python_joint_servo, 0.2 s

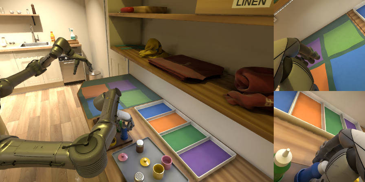R joints 75 64 -62 101 -124 89 -99, 661 -264 89, 0 0 -100, 87 -50 0, 28, tips 15 26 134, 26 69 135, 7 71 135, -11 47 60. L joints 74 62 -34 117 70 -103 61, 637 244 302, 0 0 -100, -100 0 0, 104, tips 9 10 133, 25 -112 135, 7 -113 135, -11 -113 131. Torso joints 583. Base. Camera 280 -839 699, 56 69 -46, 78 -62 2
right.servo_j([1.306, 1.114, -1.084, 1.757, -2.156, 1.556, -1.722])
right.gripper.move(0.028)
right.move_thumb(0.015, 0.026, 0.134)
right.move_index(0.026, 0.069, 0.135)
right.move_middle(0.007, 0.071, 0.135)
right.move_ring(-0.011, 0.047, 0.060)
left.servo_j([1.292, 1.082, -0.597, 2.035, 1.230, -1.804, 1.061])
left.gripper.move(0.104)
left.move_thumb(0.009, 0.010, 0.133)
left.move_index(0.025, -0.112, 0.135)
left.move_middle(0.007, -0.113, 0.135)
left.move_ring(-0.011, -0.113, 0.131)
torso.move(0.583)
base.move(0.000, 0.000, 0.000)

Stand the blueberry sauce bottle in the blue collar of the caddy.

right.servo_j([1.306, 1.114, -1.084, 1.758, -2.157, 1.555, -1.722])
right.gripper.move(0.029)
right.move_thumb(0.014, 0.025, 0.134)
right.move_index(0.026, 0.070, 0.135)
right.move_middle(0.007, 0.072, 0.135)
right.move_ring(-0.011, 0.046, 0.060)
